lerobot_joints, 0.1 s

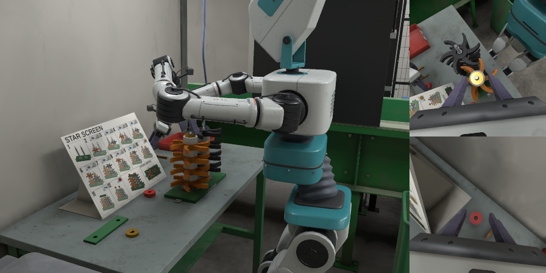R joints 90 22 -111 55 101 -43 2, 713 -143 63, 43 25 -87, 50 -87 0, 68. L joints 96 30 -79 91 116 -90 -55, 424 37 252, -21 -36 -91, -87 50 1, 63. Torso joints 338. Base. Camera -137 1348 630, 34 -90 -27, -93 -36 1
{"right_j1.pos": 89.5, "right_j2.pos": 21.8, "right_j3.pos": -110.7, "right_j4.pos": 54.6, "right_j5.pos": 101.1, "right_j6.pos": -42.9, "right_j7.pos": 1.6, "right_grip.pos": 53, "left_j1.pos": 95.5, "left_j2.pos": 30.0, "left_j3.pos": -78.6, "left_j4.pos": 91.3, "left_j5.pos": 116.2, "left_j6.pos": -90.1, "left_j7.pos": -54.6, "left_grip.pos": 49, "t1.pos": 337.5, "forward.pos": 0.0, "left.pos": 0.0, "turn_left.pos": 0.0}

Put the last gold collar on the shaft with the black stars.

{"right_j1.pos": 89.6, "right_j2.pos": 21.7, "right_j3.pos": -110.7, "right_j4.pos": 54.6, "right_j5.pos": 101.1, "right_j6.pos": -43.0, "right_j7.pos": 1.6, "right_grip.pos": 53, "left_j1.pos": 96.2, "left_j2.pos": 35.9, "left_j3.pos": -78.7, "left_j4.pos": 92.6, "left_j5.pos": 117.6, "left_j6.pos": -91.8, "left_j7.pos": -57.0, "left_grip.pos": 49, "t1.pos": 336.5, "forward.pos": 0.0, "left.pos": 0.0, "turn_left.pos": 0.0}
